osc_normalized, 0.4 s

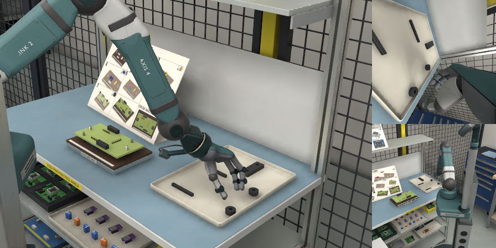R 162 -572 927, -36 -36 -86, 72 -70 0, 42, tips 15 18 124, 24 75 125, 6 75 125. Base. Camera -906 -447 1608, 91 -1 -42, 0 -100 1

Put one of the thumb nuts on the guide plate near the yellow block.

[-0.005, -0.001, -0.034, 0.000, 0.000, 0.000, 0.13, 0.000, 0.000, 0.000, 0.000, 0.000, 0.000, 0.000, 0.000, 0.000, 0.000, 0.000, 0.000]
